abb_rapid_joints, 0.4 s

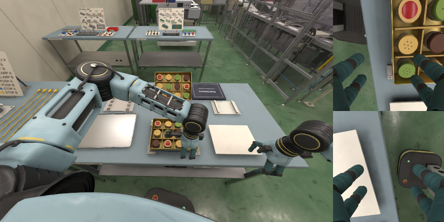R joints 98 84 -110 128 83 -80 -141, 361 -319 938, 0 0 -100, -100 -8 0, 70, tips 19 -43 131, 19 43 131, -19 43 131, -19 -43 131. L joints 94 15 -104 112 89 -76 -73, 340 -16 940, 0 0 -100, 98 18 0, 70, tips 18 43 131, 19 -43 131, -19 -43 131, -19 43 131. Torso joints 732. Base. Head 15 50. Camera 128 18 1428, 62 17 -77, 26 -97 0
T_ROB_R: MoveAbsJ [97.9,84.2,-110.4,127.9,82.8,-79.6,-140.6], vmax, fine, tool0;
T_ROB_R: g_MoveTo 69.7;
T_ROB_R: Set_thumb [18.6,-43.2,131.2];
T_ROB_R: Set_index [18.6,42.7,131.1];
T_ROB_R: Set_middle [-18.6,42.7,131.1];
T_ROB_R: Set_ring [-18.6,-42.6,131.1];
T_ROB_L: MoveAbsJ [94.4,15.5,-104.3,112.2,88.7,-76.0,-73.4], vmax, fine, tool0;
T_ROB_L: g_MoveTo 69.7;
T_ROB_L: Set_thumb [18.2,43.1,131.1];
T_ROB_L: Set_index [18.6,-42.8,131.1];
T_ROB_L: Set_middle [-18.6,-42.9,131.4];
T_ROB_L: Set_ring [-18.6,43.3,131.1];
Set_torso [732.1];
Set_base [0.0,0.0,0.0];
Set_head [14.9,49.9];

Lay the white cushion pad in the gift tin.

T_ROB_R: MoveAbsJ [97.9,84.2,-110.4,128.1,82.8,-79.6,-140.4], vmax, fine, tool0;
T_ROB_R: g_MoveTo 69.3;
T_ROB_R: Set_thumb [18.6,-43.1,130.4];
T_ROB_R: Set_index [18.6,42.6,130.6];
T_ROB_R: Set_middle [-18.6,42.6,130.6];
T_ROB_R: Set_ring [-18.6,-42.6,130.6];
T_ROB_L: MoveAbsJ [94.1,15.5,-104.4,112.8,88.3,-76.0,-77.9], vmax, fine, tool0;
T_ROB_L: g_MoveTo 70.5;
T_ROB_L: Set_thumb [18.4,43.8,130.4];
T_ROB_L: Set_index [18.6,-43.8,130.6];
T_ROB_L: Set_middle [-18.6,-43.4,131.4];
T_ROB_L: Set_ring [-18.6,43.9,130.4];
Set_base [-0.1,0.0,0.0];
